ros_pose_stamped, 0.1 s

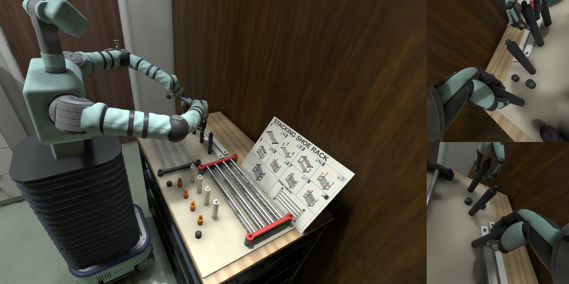R 595 -46 106, 0 0 -100, 71 70 0, 16, tips 13 23 104, 20 51 106, 5 53 105. L 596 154 105, 0 0 -100, -86 50 0, 16, tips 13 -23 105, 20 -51 106, 5 -52 105. Base. Camera 120 -947 783, 42 68 -60, 88 -48 7
right_pose: {position: {x: 0.5948, y: -0.0460, z: 0.1057}, orientation: {x: -0.384, y: -0.923, z: 0.001, w: 0.001}}
right_gripper: {position: 0.0160}
right_thumb: {thumb_x: 0.0127, thumb_y: 0.0234, thumb_z: 0.1044}
right_index: {index_x: 0.0204, index_y: 0.0514, index_z: 0.1057}
right_middle: {middle_x: 0.0054, middle_y: 0.0526, middle_z: 0.1050}
left_pose: {position: {x: 0.5965, y: 0.1544, z: 0.1046}, orientation: {x: -0.498, y: 0.867, z: -0.001, w: 0.002}}
left_gripper: {position: 0.0160}
left_thumb: {thumb_x: 0.0126, thumb_y: -0.0233, thumb_z: 0.1046}
left_index: {index_x: 0.0203, index_y: -0.0514, index_z: 0.1057}
left_middle: {middle_x: 0.0054, middle_y: -0.0523, middle_z: 0.1052}
base: {forward: 0.0000, left: 0.0000, turn_left: 0.000}

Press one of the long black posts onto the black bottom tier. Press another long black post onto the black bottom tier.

right_pose: {position: {x: 0.5875, y: -0.0488, z: 0.1176}, orientation: {x: -0.372, y: -0.928, z: 0.002, w: 0.001}}
right_gripper: {position: 0.0000}
right_thumb: {thumb_x: 0.0146, thumb_y: 0.0416, thumb_z: 0.0979}
right_index: {index_x: 0.0185, index_y: 0.0420, index_z: 0.1021}
right_middle: {middle_x: 0.0053, middle_y: 0.0453, middle_z: 0.1014}
left_pose: {position: {x: 0.5917, y: 0.1557, z: 0.1218}, orientation: {x: -0.485, y: 0.875, z: -0.001, w: 0.002}}
left_gripper: {position: 0.0000}
left_thumb: {thumb_x: 0.0150, thumb_y: -0.0462, thumb_z: 0.0961}
left_index: {index_x: 0.0184, index_y: -0.0404, index_z: 0.1018}
left_middle: {middle_x: 0.0044, middle_y: -0.0425, middle_z: 0.1005}
base: {forward: 0.0000, left: 0.0002, turn_left: 0.000}
